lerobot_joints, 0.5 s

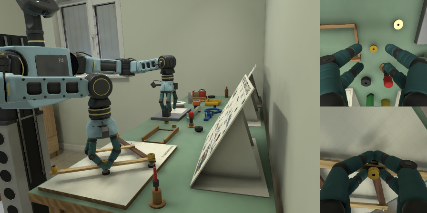R joints 76 64 -85 111 -98 85 13, 443 -270 45, 0 0 -100, -83 -56 0, 0, tips 19 -5 130, 19 6 130, -19 16 131, -19 -17 131. L joints 77 47 -75 85 -99 96 114, 536 260 92, -1 0 -100, 21 98 0, 36, tips 19 26 131, 19 -26 131, -19 -26 131, -19 26 131. Torso joints 631. Base. Camera 743 -838 326, -22 96 -20, 98 21 -5
{"right_j1.pos": 76.4, "right_j2.pos": 64.2, "right_j3.pos": -85.1, "right_j4.pos": 110.7, "right_j5.pos": -98.2, "right_j6.pos": 85.2, "right_j7.pos": 12.7, "right_grip.pos": 0, "right_thumb_x.pos": 18.5, "right_thumb_y.pos": -4.9, "right_thumb_z.pos": 129.6, "right_index_x.pos": 18.6, "right_index_y.pos": 5.9, "right_index_z.pos": 129.8, "right_middle_x.pos": -18.6, "right_middle_y.pos": 16.3, "right_middle_z.pos": 130.5, "right_ring_x.pos": -18.6, "right_ring_y.pos": -16.5, "right_ring_z.pos": 130.6, "left_j1.pos": 77.5, "left_j2.pos": 46.9, "left_j3.pos": -74.6, "left_j4.pos": 84.9, "left_j5.pos": -99.0, "left_j6.pos": 95.5, "left_j7.pos": 114.1, "left_grip.pos": 32, "left_thumb_x.pos": 18.6, "left_thumb_y.pos": 26.0, "left_thumb_z.pos": 131.3, "left_index_x.pos": 18.6, "left_index_y.pos": -25.9, "left_index_z.pos": 131.1, "left_middle_x.pos": -18.6, "left_middle_y.pos": -25.6, "left_middle_z.pos": 130.8, "left_ring_x.pos": -18.6, "left_ring_y.pos": 25.7, "left_ring_z.pos": 130.9, "t1.pos": 631.1, "forward.pos": 0.0, "left.pos": 0.0, "turn_left.pos": 0.0}

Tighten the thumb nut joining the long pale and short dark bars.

{"right_j1.pos": 75.0, "right_j2.pos": 65.9, "right_j3.pos": -83.8, "right_j4.pos": 112.5, "right_j5.pos": -98.6, "right_j6.pos": 85.3, "right_j7.pos": 37.9, "right_grip.pos": 0, "right_thumb_x.pos": 18.5, "right_thumb_y.pos": 5.0, "right_thumb_z.pos": 124.5, "right_index_x.pos": 18.6, "right_index_y.pos": -10.1, "right_index_z.pos": 121.4, "right_middle_x.pos": -18.6, "right_middle_y.pos": -1.9, "right_middle_z.pos": 122.7, "right_ring_x.pos": -18.6, "right_ring_y.pos": 2.3, "right_ring_z.pos": 122.8, "left_j1.pos": 77.5, "left_j2.pos": 46.9, "left_j3.pos": -74.6, "left_j4.pos": 84.9, "left_j5.pos": -99.0, "left_j6.pos": 95.5, "left_j7.pos": 114.1, "left_grip.pos": 32, "left_thumb_x.pos": 18.6, "left_thumb_y.pos": 25.9, "left_thumb_z.pos": 131.3, "left_index_x.pos": 18.6, "left_index_y.pos": -25.3, "left_index_z.pos": 130.9, "left_middle_x.pos": -18.6, "left_middle_y.pos": -25.4, "left_middle_z.pos": 130.9, "left_ring_x.pos": -18.6, "left_ring_y.pos": 26.4, "left_ring_z.pos": 131.6, "t1.pos": 631.1, "forward.pos": -0.1, "left.pos": 0.0, "turn_left.pos": 0.0}
